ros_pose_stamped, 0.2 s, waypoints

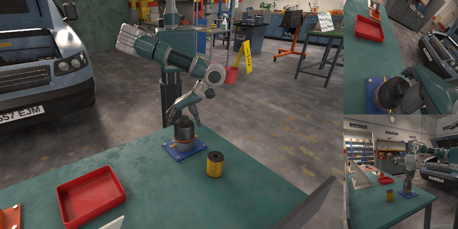R 516 -12 113, 0 0 -100, -24 -97 0, 96, tips 15 -12 123, 21 105 124, 4 107 125, -13 107 121, -28 104 102. Base. Camera 1160 -119 531, -86 8 -50, 11 99 -3
pose: {position: {x: 0.5159, y: -0.0123, z: 0.1131}, orientation: {x: 0.993, y: -0.121, z: 0.001, w: 0.001}}
gripper: {position: 0.0960}
thumb: {thumb_x: 0.0148, thumb_y: -0.0122, thumb_z: 0.1229}
index: {index_x: 0.0208, index_y: 0.1053, index_z: 0.1239}
middle: {middle_x: 0.0041, middle_y: 0.1066, middle_z: 0.1251}
ring: {ring_x: -0.0125, ring_y: 0.1071, ring_z: 0.1212}
little: {little_x: -0.0282, little_y: 0.1039, little_z: 0.1025}
base: {forward: 0.0000, left: 0.0000, turn_left: 0.000}

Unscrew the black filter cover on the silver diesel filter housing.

pose: {position: {x: 0.5163, y: -0.0122, z: 0.1128}, orientation: {x: 0.936, y: -0.352, z: 0.001, w: 0.001}}
gripper: {position: 0.0939}
thumb: {thumb_x: 0.0148, thumb_y: -0.0060, thumb_z: 0.1240}
index: {index_x: 0.0208, index_y: 0.0986, index_z: 0.1250}
middle: {middle_x: 0.0041, middle_y: 0.1017, middle_z: 0.1251}
ring: {ring_x: -0.0125, ring_y: 0.1022, ring_z: 0.1212}
little: {little_x: -0.0282, little_y: 0.1010, little_z: 0.1035}
base: {forward: 0.0000, left: 0.0001, turn_left: 0.001}
